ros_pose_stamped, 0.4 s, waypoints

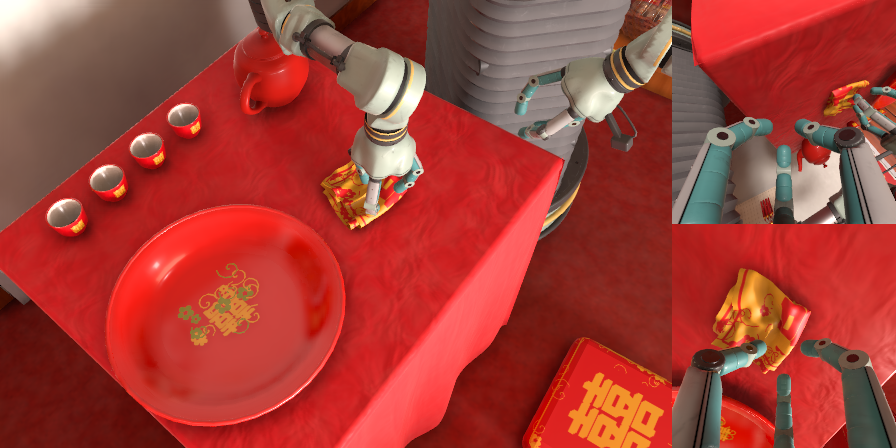R 521 -369 57, -7 -5 -100, 81 59 -9, 46, tips 0 -31 146, 26 15 147, -27 15 147. L 460 -120 104, -24 -58 -78, 87 -49 9, 30, tips 0 23 147, 20 -12 146, -20 -12 147. Camera 1092 -439 831, -55 -1 -83, 10 99 -7
right_pose: {position: {x: 0.5209, y: -0.3692, z: 0.0573}, orientation: {x: -0.453, y: -0.890, z: 0.039, w: 0.018}}
right_gripper: {position: 0.0456}
right_thumb: {thumb_x: 0.0000, thumb_y: -0.0314, thumb_z: 0.1464}
right_index: {index_x: 0.0263, index_y: 0.0150, index_z: 0.1466}
right_middle: {middle_x: -0.0267, middle_y: 0.0151, middle_z: 0.1466}
left_pose: {position: {x: 0.4597, y: -0.1198, z: 0.1038}, orientation: {x: 0.821, y: 0.464, z: -0.261, w: 0.205}}
left_gripper: {position: 0.0300}
left_thumb: {thumb_x: 0.0000, thumb_y: 0.0227, thumb_z: 0.1465}
left_index: {index_x: 0.0199, index_y: -0.0119, index_z: 0.1464}
left_middle: {middle_x: -0.0199, middle_y: -0.0116, middle_z: 0.1466}

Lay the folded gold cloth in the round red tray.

right_pose: {position: {x: 0.5241, y: -0.3631, z: 0.0229}, orientation: {x: -0.461, y: -0.887, z: 0.021, w: 0.012}}
right_gripper: {position: 0.0519}
right_thumb: {thumb_x: 0.0000, thumb_y: -0.0344, thumb_z: 0.1464}
right_index: {index_x: 0.0293, index_y: 0.0170, index_z: 0.1466}
right_middle: {middle_x: -0.0297, middle_y: 0.0171, middle_z: 0.1466}
left_gripper: {position: 0.0303}
left_thumb: {thumb_x: 0.0000, thumb_y: 0.0229, thumb_z: 0.1464}
left_index: {index_x: 0.0198, index_y: -0.0118, index_z: 0.1464}
left_middle: {middle_x: -0.0198, middle_y: -0.0116, middle_z: 0.1466}
